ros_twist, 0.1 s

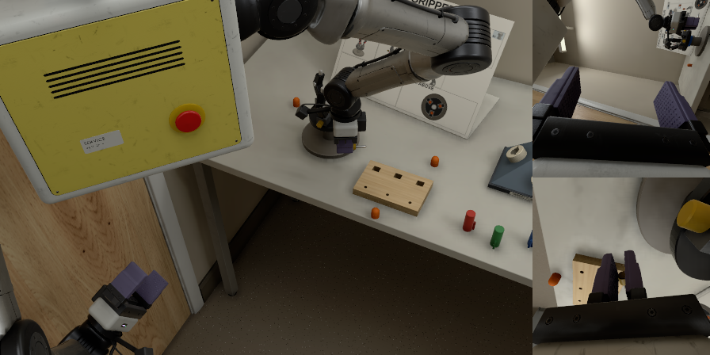R 267 -438 78, 0 0 -100, 94 -35 0, 12. L -28 69 208, 38 -85 37, 37 -23 -90, 94. Base. Camera -683 -27 1100, 66 -15 -73, -31 -95 -9

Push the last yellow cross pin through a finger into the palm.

right_twist: {linear: {x: 0.000, y: 0.002, z: 0.206}, angular: {x: 0.00, y: 0.00, z: 0.00}}
right_gripper: {position: 0.000}
left_twist: {linear: {x: 0.000, y: 0.000, z: 0.000}, angular: {x: 0.00, y: 0.00, z: 0.00}}
left_gripper: {position: 0.094}
cmd_vel: {linear: {x: 0.000, y: 0.000}, angular: {z: 0.00}}
